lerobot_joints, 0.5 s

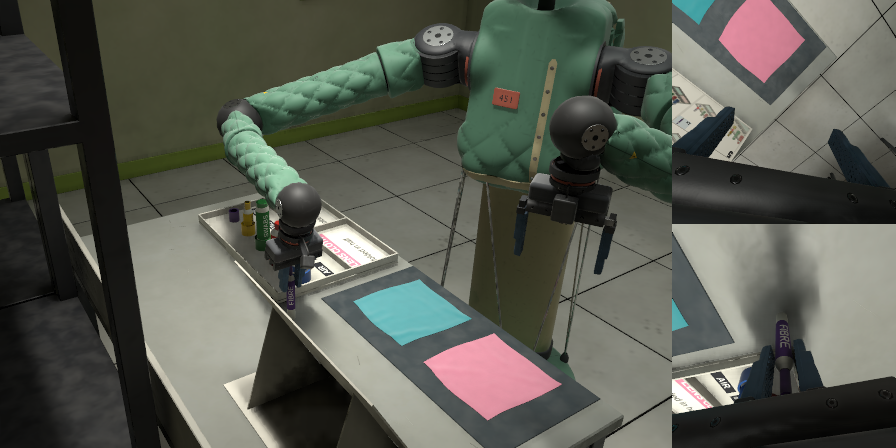R joints 62 54 -71 108 -108 103 -8, 708 -328 93, -11 -18 -98, 86 -50 0, 24. L joints 74 40 -56 102 81 -116 57, 783 203 348, 0 0 -100, 0 100 0, 110. Torso joints 644. Base. Camera 1736 300 871, -79 -40 -47, -46 89 1
{"right_j1.pos": 62.3, "right_j2.pos": 54.0, "right_j3.pos": -71.0, "right_j4.pos": 108.4, "right_j5.pos": -108.2, "right_j6.pos": 102.8, "right_j7.pos": -8.3, "right_grip.pos": 21, "left_j1.pos": 73.7, "left_j2.pos": 39.6, "left_j3.pos": -55.5, "left_j4.pos": 102.4, "left_j5.pos": 81.5, "left_j6.pos": -115.5, "left_j7.pos": 56.9, "left_grip.pos": 100, "t1.pos": 644.3, "forward.pos": 0.0, "left.pos": 0.0, "turn_left.pos": 0.0}

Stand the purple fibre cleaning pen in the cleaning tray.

{"right_j1.pos": 63.4, "right_j2.pos": 54.3, "right_j3.pos": -70.2, "right_j4.pos": 109.2, "right_j5.pos": -106.9, "right_j6.pos": 104.3, "right_j7.pos": -8.1, "right_grip.pos": 13, "left_j1.pos": 73.7, "left_j2.pos": 39.6, "left_j3.pos": -55.5, "left_j4.pos": 102.4, "left_j5.pos": 81.5, "left_j6.pos": -115.5, "left_j7.pos": 56.9, "left_grip.pos": 100, "t1.pos": 644.3, "forward.pos": 0.0, "left.pos": 0.0, "turn_left.pos": 0.0}
